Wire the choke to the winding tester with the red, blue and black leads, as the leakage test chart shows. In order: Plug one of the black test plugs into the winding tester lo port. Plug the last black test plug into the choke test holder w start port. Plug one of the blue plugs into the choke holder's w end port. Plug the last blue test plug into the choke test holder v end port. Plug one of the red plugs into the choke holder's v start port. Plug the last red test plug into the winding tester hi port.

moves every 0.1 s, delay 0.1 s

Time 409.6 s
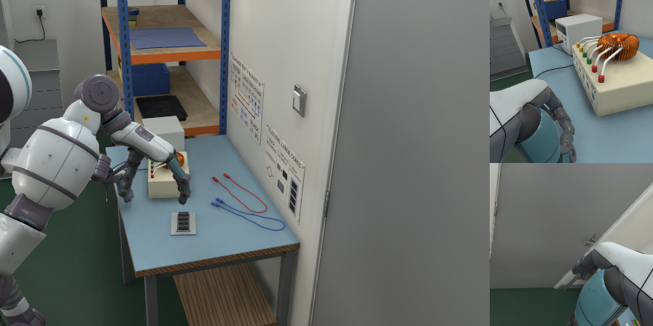C529 R453668520500600500597500476119t521486652i530630654m506630654e374684454 L403786690540592502522493403000t521448633i528435636m509445584e279749697

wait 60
L498495506t504493497i501507496
L494490514t503500499i500500498m500500502
L488484524500499501500t503511501i499490499m500499504
L483483533t502515501i498485500m500501508e481482514
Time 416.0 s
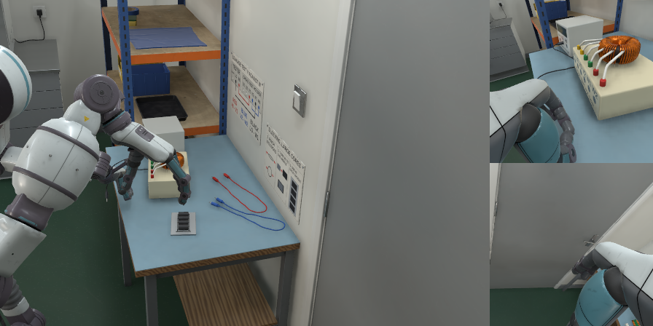C529 R453668520500600500597500476119t521486652i530630654m506630654e374684454 L402784692540592502522493403000t521448633i528435636m509445584e277747698

L476485540500498502500t502514501e474477515
L471490545500498502500t501507500m500501504e468473512
L467493546499497502500e465473506
L465496546499497502500e464471505
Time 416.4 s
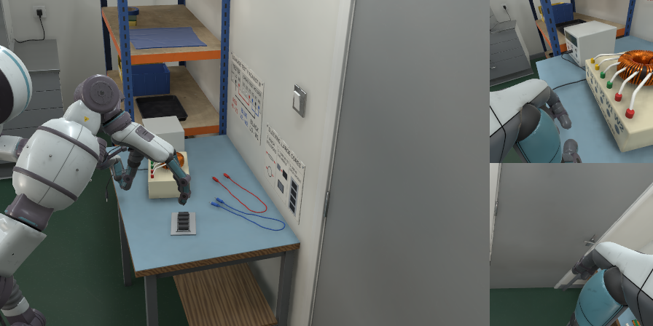C529 R453668520500600500597500476119t521486652i530630654m506630654e374684454 L393778708538593503524493403010t524463633i526420636m509446592e268739703

L464498545500497503500e465472503
L465498546500497503500e468473501
L466499547500497502500e470474499
L468502548500497502500e475475501
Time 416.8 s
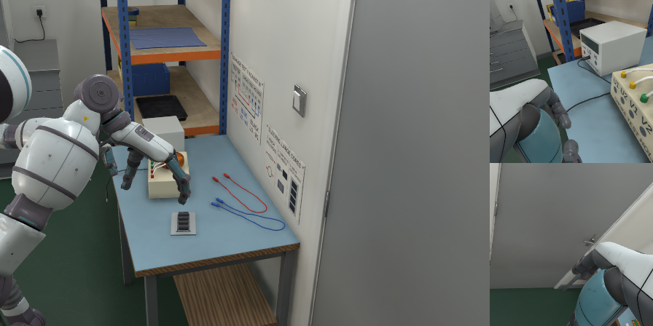C529 R453668520500600500597500476119t521486652i530630654m506630654e374684454 L380777727534594503528493404010t524464633i526420636m509446592e254728705

L474504545500498502500
L480505540
L485507531501499501500
L491506521e496494501
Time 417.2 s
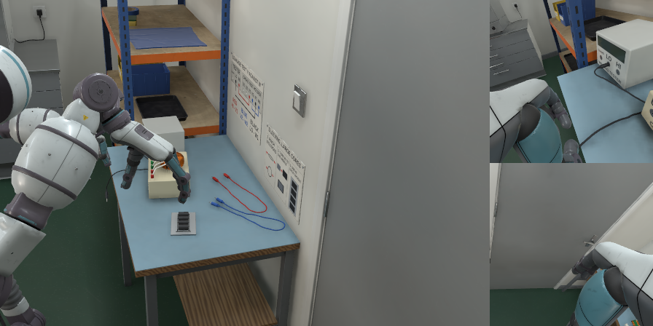C529 R453668520500600500597500476119t521486652i530630654m506630655e374684454 L369778746532595503531492405010t524464633i526420636m509446592e245719706

hold
L499501503
L500500500
hold
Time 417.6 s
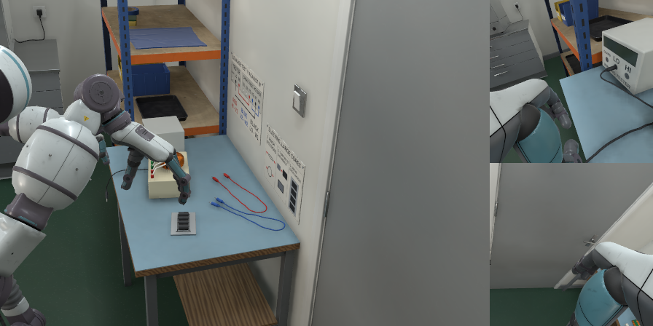C529 R453668520500600500597500476119t521486652i530630654m506630655e374684454 L367780751532595504531493405010t524464633i526420636m509446592e244718706

hold
L506504498500499501500
L513508497499497502500
L522513496499494503500
L526518496498491504500e540526512
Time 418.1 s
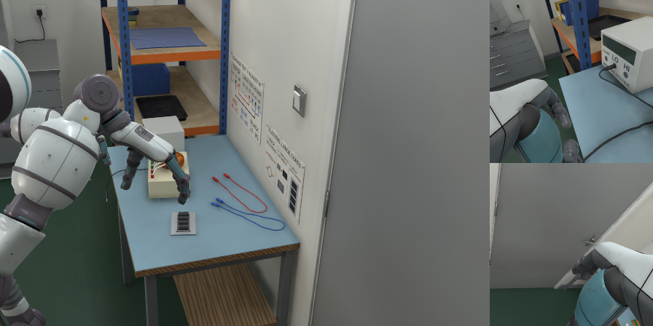C529 R453668520500600500597500476119t521486652i530630654m506630654e374684454 L369781751531595504533493406010t524464633i526420636m509446592e247720707

L524522496498491504500e537524510
L517524497499494503500e527517506
L507521498499497502500e516511501
L503513499
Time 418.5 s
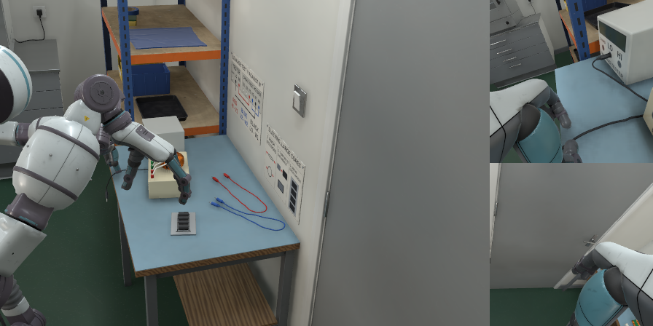C529 R454668520499600500597501476119t521487652i530630654m506630655e374684454 L378790749525597505543493410010t524464633i526420636m509446592e261729710

L499507500
hold
hold
hold
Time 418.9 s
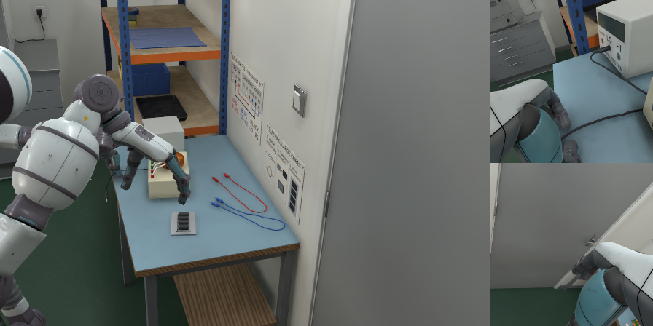C529 R453668520500600500597500476119t521486652i530630654m506630654e374684454 L378793749525597505544493411010t524464633i526420636m509446592e263731709

Lt499497500i500502500
Lt500494500i501505500
Li501505500
Li501505500
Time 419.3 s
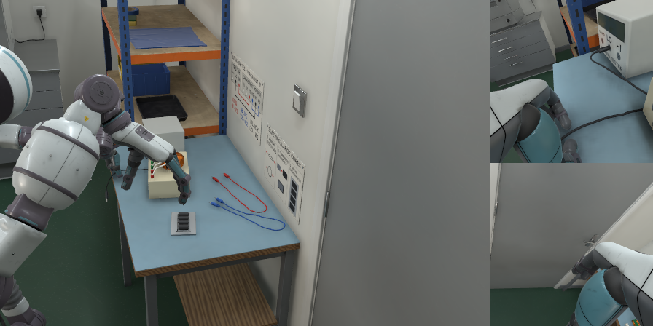C529 R453668520500600500597500476119t521486652i530630654m506630654e374684454 L378793749525597505544493411006t524461633i526422636m509446592e262731709

Lt500498500i501505500
Li500505500
Lt499497500i500505500
Lt499496500i500505500
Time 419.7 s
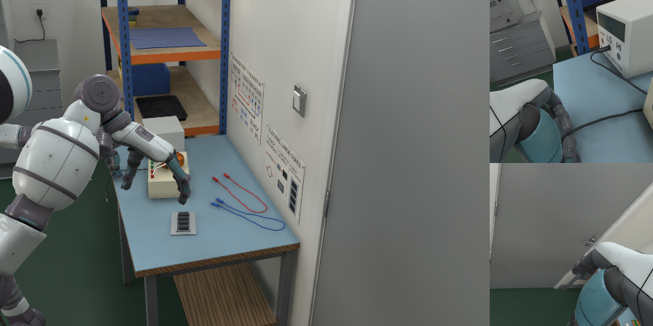C529 R453668520500600500597500476119t521486652i530630654m506630654e374684454 L378793749525597505544493411000t524457633i527429636m509446592e262731709

Lt500496500i501505500
Lt501496500i501505499
Lt500495499i501506498
Lt500499499i500502499
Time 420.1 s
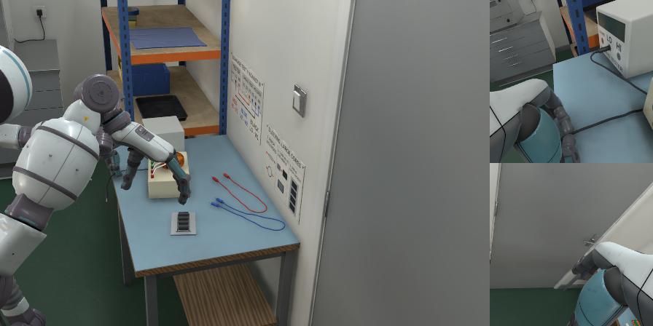C529 R453668520500600500597500476119t521486652i530630654m506630654e374684454 L378793749525597505544493411000t524454634i528433636m509446592e262731709

Lt501496497i501505497m500500499
Lt501492496i502508496m500500496
Lt501490495i502509495
Lm500500496
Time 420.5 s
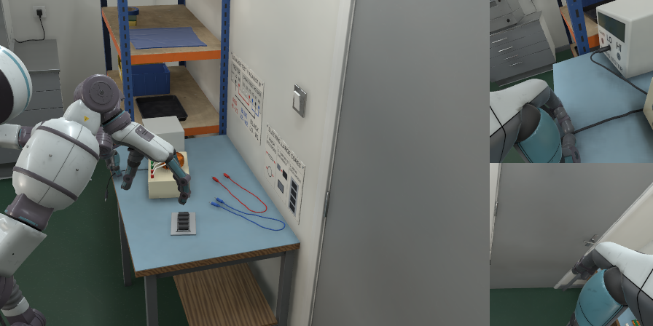C529 R453668520500600500597500476119t521486652i530630654m506630654e374684454 L378793749525597505544493411000t525454633i528435636m509446591e262731709

Lm500500496
Lm500500496
Lm500500496
Lm500500496
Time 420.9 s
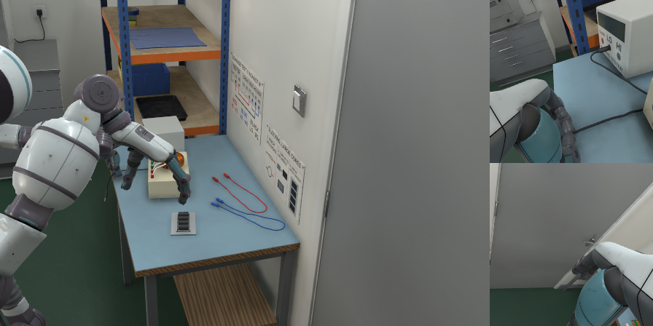C529 R453668520500600500597500476119t521486652i530630654m506630654e374684454 L378793749525597505544493411000t525453633i529435635m509446585e262731709

Lm500500496
hold
Lm500499498
L500497500m500499498
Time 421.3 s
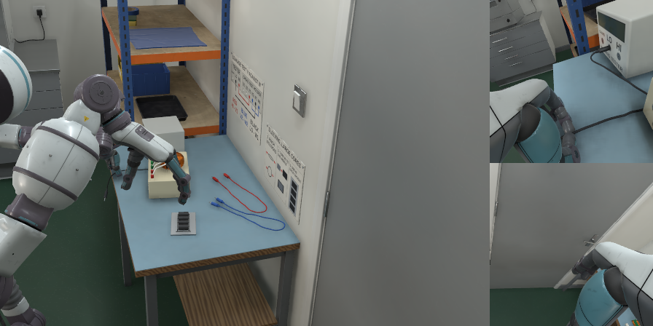C529 R453668520500600500597500476119t521486652i530630654m506630654e374684454 L378793749525597505544493411000t525453633i529435635m509446581e262731709

L500492499m500499498
L499488499m500499499
L499485499
L498479500e497494504
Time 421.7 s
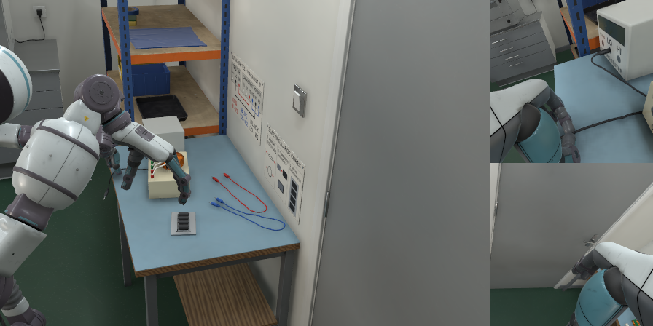C529 R453668520500600500597500476119t521486652i530630654m506630654e374684454 L378791748525597505544493411000t525452633i529435635m509444578e262730709

L498471499e496491507
L497464499e494489508
L495462499500501499500e493490505
L498459499499502497500e493490502
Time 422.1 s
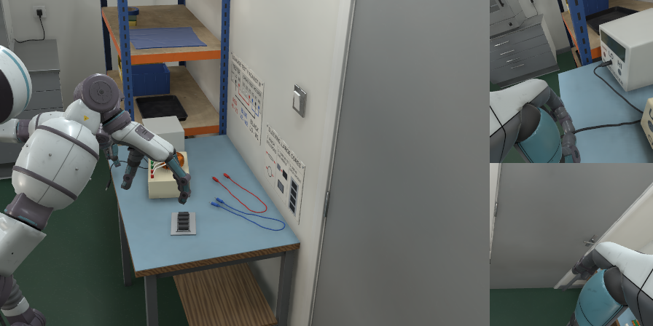C529 R453668520500600500597500476119t521487652i530630654m506630655e374684454 L377780748525597505544493411000t525452633i529435635m509444578e261727711

L498460498499503497500e493490503
L504459498499503496500e497492505
L507462498498503496500e501494507
L515466498498503496500e510497510
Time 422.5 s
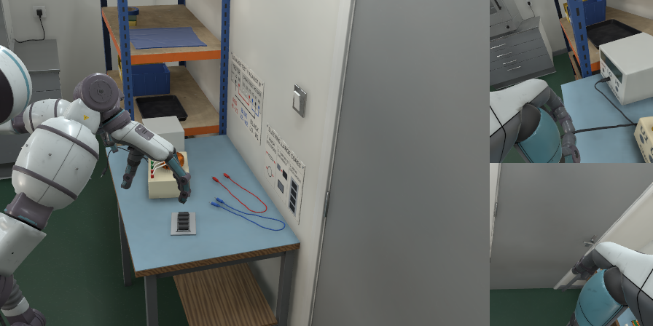C529 R453667520500600500597500476119t521486652i530630654m506630654e374684454 L377763747530595503541490409000t525452633i529435635m509444578e258724713

L525471497498503496500e518502514
L532481497499503496500e525505515
L536491497499502496500e530508514
L533497497499502497500e528507512
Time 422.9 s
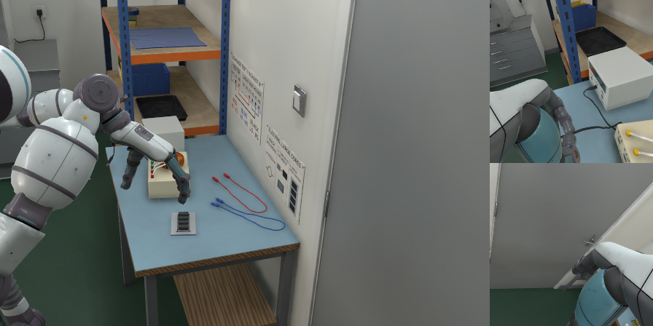C529 R453667520500600500597500476119t521486652i530630654m506630654e374684454 L386751746535594499536485408000t525452633i529435635m509444578e265724718

L527499498499501498500e524505510
L516501499e515502507
hold
hold
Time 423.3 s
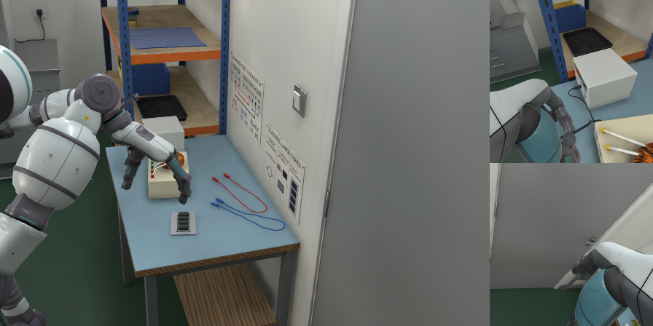C529 R454668520500600500597500476119t521486652i530630654m506630654e374684454 L397751744538593497534483408000t525452633i529435635m509444578e275726722

hold
hold
hold
hold
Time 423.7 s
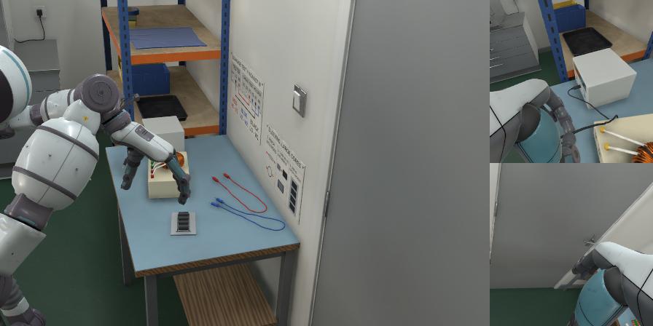C529 R453668520500600500597500476119t521486652i530630654m506630654e374684454 L397751744538593497534483408000t525452633i529435635m509444578e275726722

hold
hold
hold
hold
